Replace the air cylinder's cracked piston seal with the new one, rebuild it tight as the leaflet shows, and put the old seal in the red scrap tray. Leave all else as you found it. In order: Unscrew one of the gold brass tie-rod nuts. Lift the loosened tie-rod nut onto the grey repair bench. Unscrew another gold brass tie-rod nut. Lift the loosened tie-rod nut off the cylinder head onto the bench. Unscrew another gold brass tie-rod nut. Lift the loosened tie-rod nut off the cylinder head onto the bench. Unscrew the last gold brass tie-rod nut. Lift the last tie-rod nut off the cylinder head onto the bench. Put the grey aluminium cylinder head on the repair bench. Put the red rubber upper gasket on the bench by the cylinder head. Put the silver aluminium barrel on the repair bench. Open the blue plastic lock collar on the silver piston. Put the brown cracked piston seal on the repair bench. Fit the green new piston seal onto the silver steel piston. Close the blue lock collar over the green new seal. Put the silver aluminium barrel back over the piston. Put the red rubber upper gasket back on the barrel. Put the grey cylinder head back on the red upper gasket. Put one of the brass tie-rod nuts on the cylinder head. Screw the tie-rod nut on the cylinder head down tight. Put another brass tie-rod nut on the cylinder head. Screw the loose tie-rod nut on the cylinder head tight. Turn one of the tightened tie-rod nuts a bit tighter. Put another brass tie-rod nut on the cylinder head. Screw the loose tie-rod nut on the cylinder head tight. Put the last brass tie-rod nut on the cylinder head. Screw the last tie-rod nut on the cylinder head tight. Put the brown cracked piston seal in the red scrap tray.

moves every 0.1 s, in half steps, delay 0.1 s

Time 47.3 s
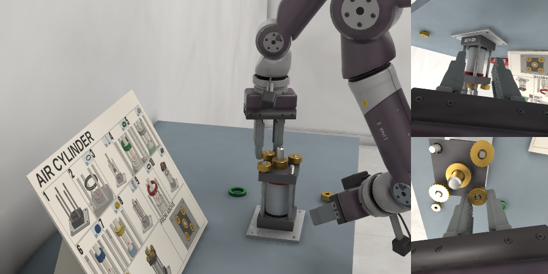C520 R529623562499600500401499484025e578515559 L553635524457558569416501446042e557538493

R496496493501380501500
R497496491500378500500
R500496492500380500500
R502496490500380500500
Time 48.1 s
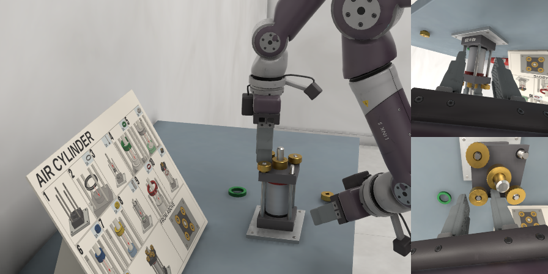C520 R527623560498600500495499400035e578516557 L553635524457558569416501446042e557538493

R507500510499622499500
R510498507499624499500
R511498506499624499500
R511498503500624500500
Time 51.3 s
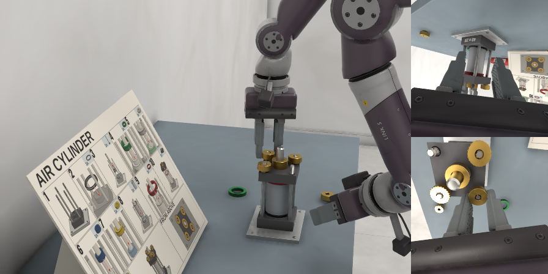C520 R529623562499600500401499489025e579515559 L553635524457558569416501446042e557538493

R495498494501376501500
R496498493500376500500
R500498492500376500500
R502498490500376500500
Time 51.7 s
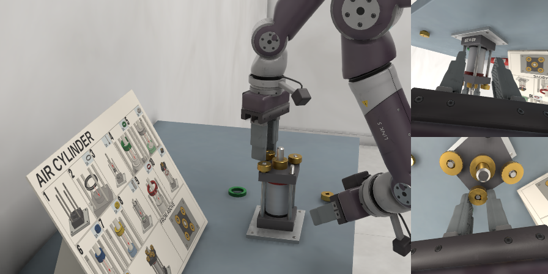C520 R527623561499600500447499415025e578516558 L553635524457558569416501446042e557538493

R503498492500392500510
R504498499500472500500
R505498506500564500500
R505498509500610500500
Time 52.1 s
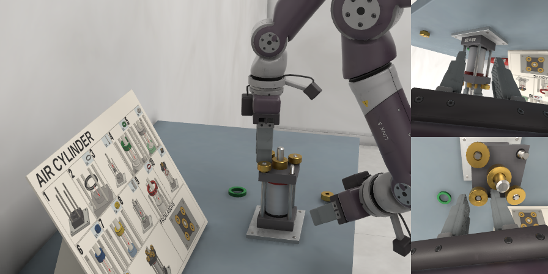C520 R527623560499600500488500401035e578517557 L553635524457558569416501446042e557538493

R507498510500620500500
R508498509500620500500
R510498507499620501500
R511498503499620501500
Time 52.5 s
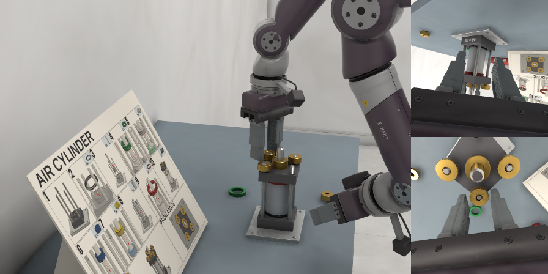C520 R528623562499600500417499444035e578516558 L553635524457558569416501446042e557538493

R513498502499622499500
R513498499499620499500
R511498498500610500500
R507498499500570500500
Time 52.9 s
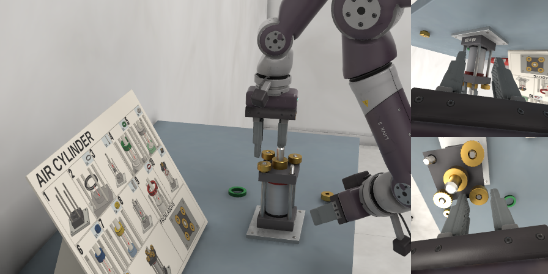C520 R530623562499600500402499517035e579515559 L553635524457558569416501446042e557538493

R504498499500528500500
hold
hold
R497500503500450500465
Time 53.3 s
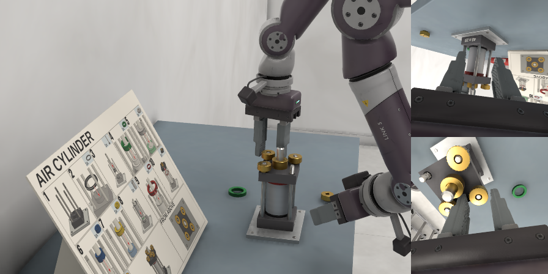C520 R531623562499600500412499547035e579514559 L553635524457558569416501446042e557538493

R493500504500402500500
R491500503500382500500
R493498498501382501500
R494498497500380503500
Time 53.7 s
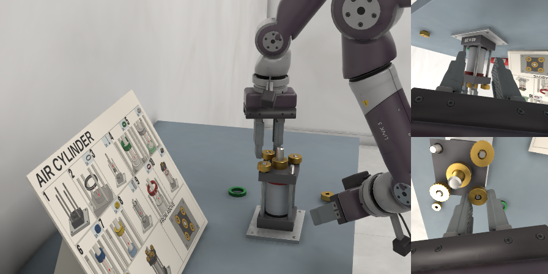C520 R529623562499600500401499484025e578515559 L553635524457558569416501446042e557538493

R495498494499378501500
R496498493501378501500
R497498491501378501500
R500500492500382500500
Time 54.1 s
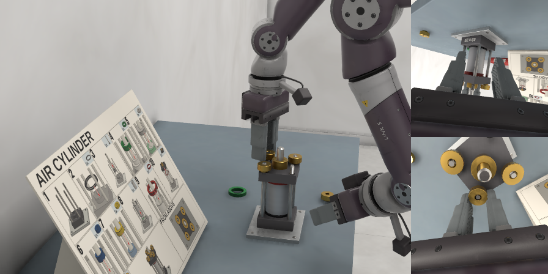C520 R527623561499600500449499414025e578516558 L553635524457558569416501446042e557538493

R503500492500398500510
R504500499500478500500
R507500507500566500500
R508500512500616500500
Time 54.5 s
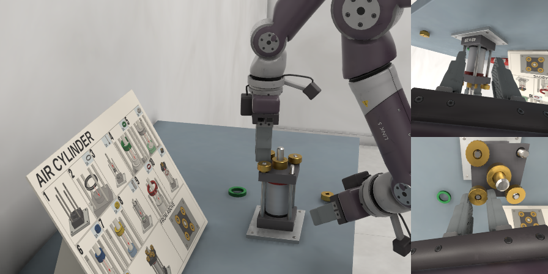C520 R527623560499600500496500400025e578517557 L553635524457558569416501446042e557538493

R510500510499626499500
R511500509499628499500
R511498509500626500500
R511496506500626500500
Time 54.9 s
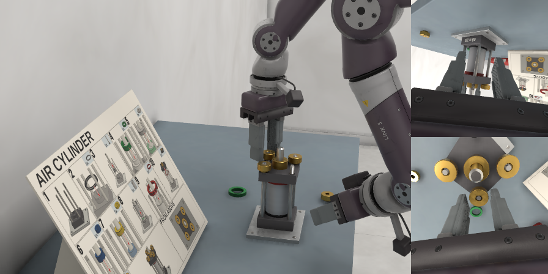C520 R528623561499600500422499437035e578516559 L553635524457558569416501446042e557538493

R513498502500624500500
R513498499500622500500
R511498498500606500465
R504498499500524500500
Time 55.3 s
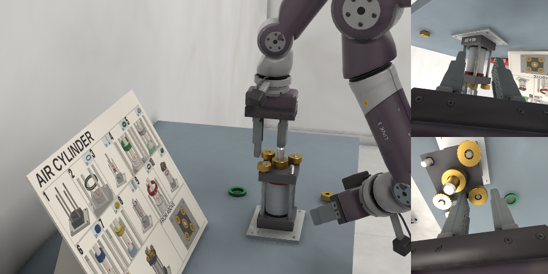C520 R530623562499600500403499522035e579515559 L553635524457558569416501446042e557538493

R497498500500436500500
R492498500500386500500
R493498498500376500500
R493498495500376503500
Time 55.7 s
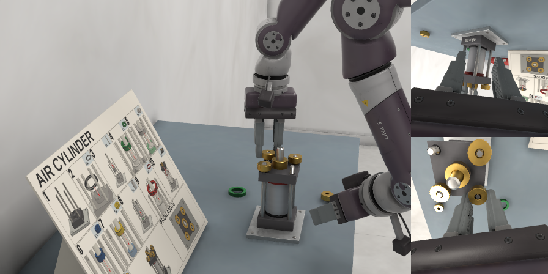C520 R529623562499600500400499500024e579515559 L553635524457558569416501446042e557538493

R495498494500378503500
R497498491501378501500
R499498490501376501500
R502498490500376500500
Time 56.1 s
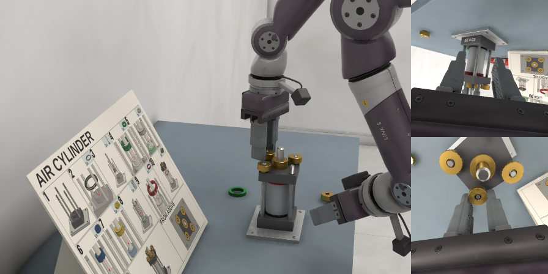C520 R527623561499600500447499415024e578516558 L553635524457558569416501446042e557538493

R505498490500392500510
R507498499500472500500
R508498506500560500500
R507498507499608499500
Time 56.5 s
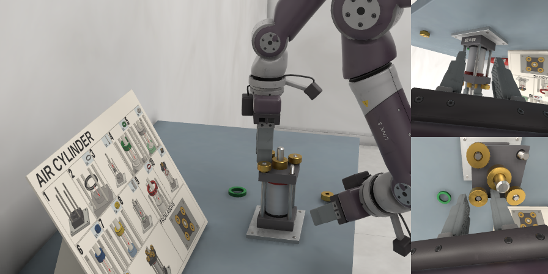C520 R527623560499600500489500401034e578516557 L553635524457558569416501446042e557538493

R508498506497616500500
R508498503500616500500
R508498500500600500466
R504500499500520500500
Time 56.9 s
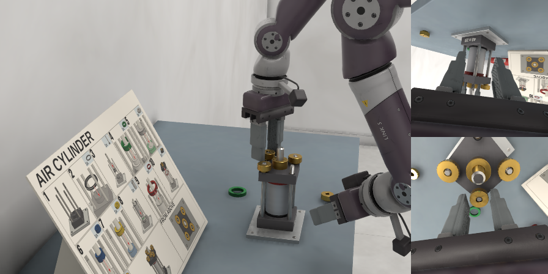C520 R529623561499600500420499440034e578516558 L553635524457558569416501446042e557538493

R501498499500436500500
R500498497500388500500
R502498496500386500500
R503494497501426501500
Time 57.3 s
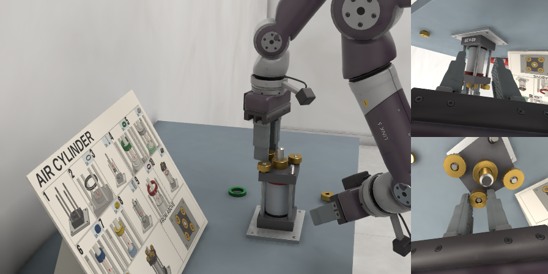C520 R528623560499600500443499418025e578516558 L553635524457558569416501446042e557538493

R503490500
R504490502500496500500
R504490502500500500500
hold
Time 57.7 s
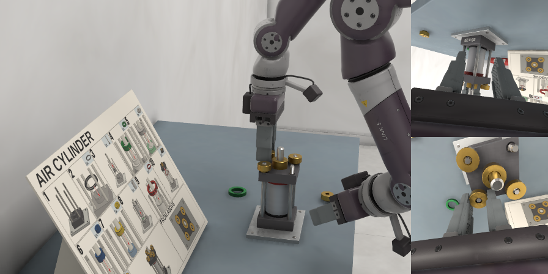C520 R528623560499600500473499404025e578516558 L553635524457558569416501446042e557538493

hold
hold
hold
R504460502
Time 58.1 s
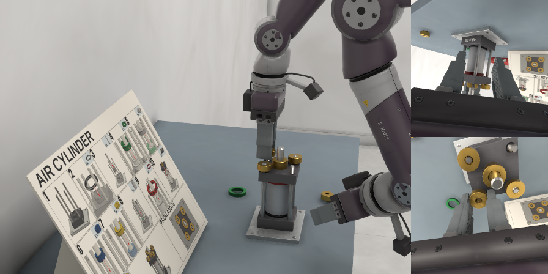C520 R528622560498600500473499404025e579515558 L553635524457558569416501446042e557538493

R506420503
R512398508500504500500
R523404516
R547442541499506499500
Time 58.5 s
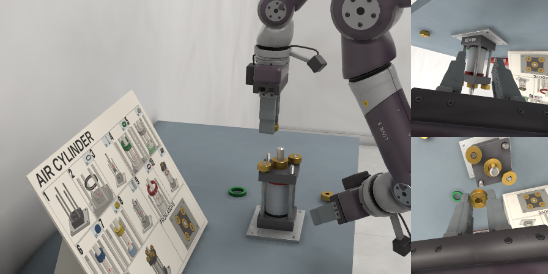C520 R530606561498600500472499404025e583505558 L553635524457558569416501446042e557538493

R570486563499506499500
R581524575500506500500
R575548569501506499500
R556574549501506499500
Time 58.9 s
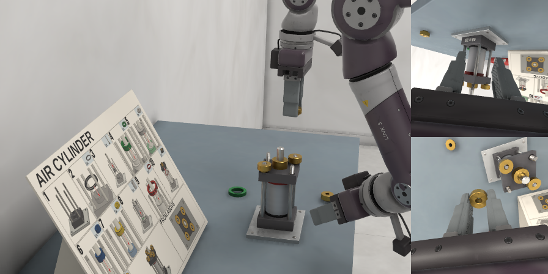C520 R543605573498600499468498405025e590496564 L553635524457558569416501446042e557538493

R539598530501506499500
R521610516501506501500
R514614512501506501500
R508616506501506501500
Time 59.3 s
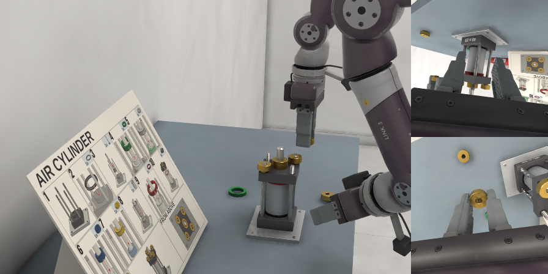C520 R550626580499600499464499407025e587507570 L553635524457558569416501446042e557538493

R504612502501506501500
R503604500e470588509
R500588500e473576509
R499562499
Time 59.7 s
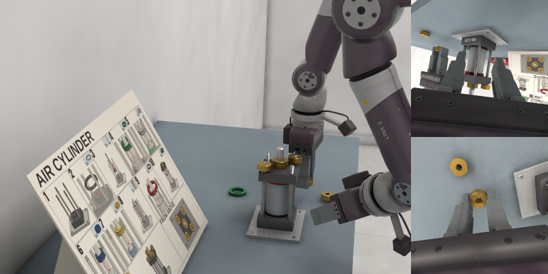C520 R551649580500600499462500408025e580526573 L553635524457558569416501446042e557538493

R500534497
R501514499
hold
hold
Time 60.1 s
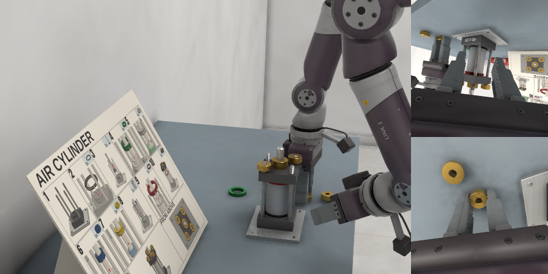C520 R551655580499600500462499408025e578533573 L553635524457558569416501446042e557538493

hold
R501504499500500500510
hold
hold
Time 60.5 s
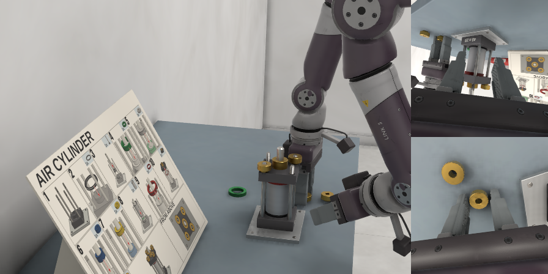C520 R551655580499600500462500408035e578534573 L553635524457558569416501446042e557538493

hold
R501494499
R501468499
R500436494
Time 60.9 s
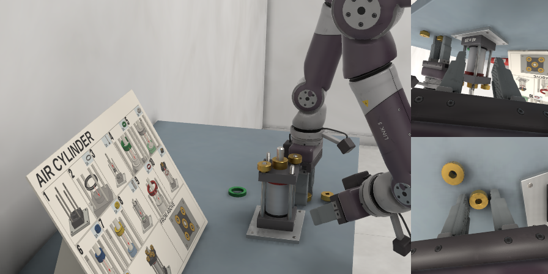C520 R551655580499600500462500408035e578534573 L553635524457558569416501446042e557538493

R500412489
R499404482
R497402476
R496404469
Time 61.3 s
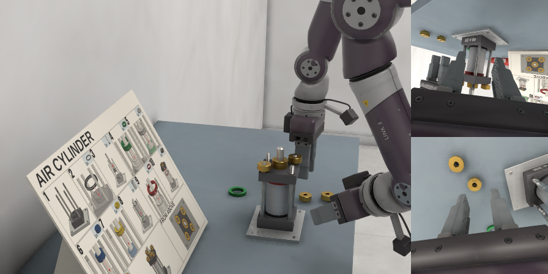C520 R550637578498600500462499408035e581519571 L553635524457558569416501446042e557538493

R493404463
R493412457
R488424440
R484444427
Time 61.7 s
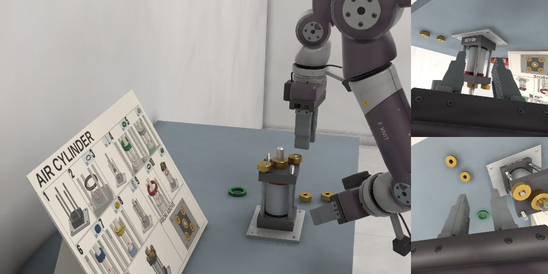C520 R549620571498600500462500408035e586503565 L553635524457558569416501446042e557538493

R484472430
R487492441
R493502466
hold
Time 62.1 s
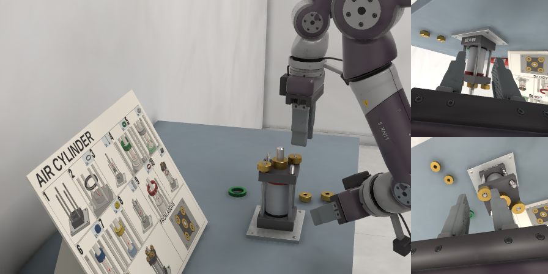C520 R545613556499600500462500408035e587500556 L553635524457558569416501446042e557538493

hold
hold
R501526499
R500550497500502500500
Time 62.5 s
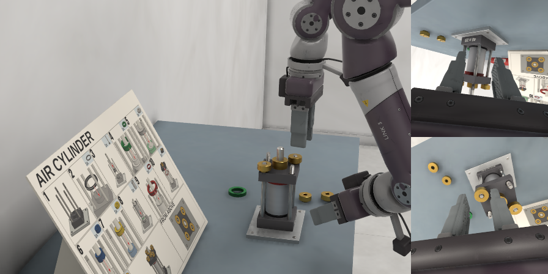C520 R544614556499600500462499408035e587500555 L553635524457558569416501446042e557538493

R501552499
R501534499
R503518500
R503506500499500501466
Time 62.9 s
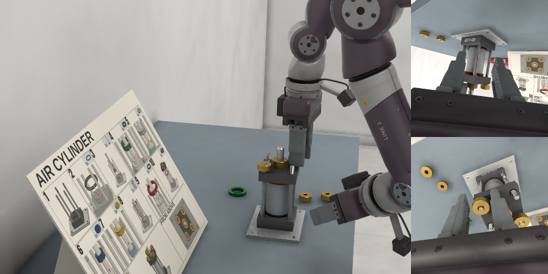C520 R544623556499600500461500408035e583507555 L553635524457558569416501446042e557538493

hold
hold
hold
R503498500500492500500
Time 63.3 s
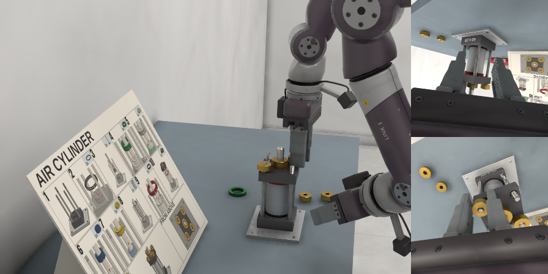C520 R544624555499600499461499408024e582508555 L553635524457558569416501446042e557538493

R504498504501454501500
R504498507501412501500
R501498510501388501500
R501498510501384501500
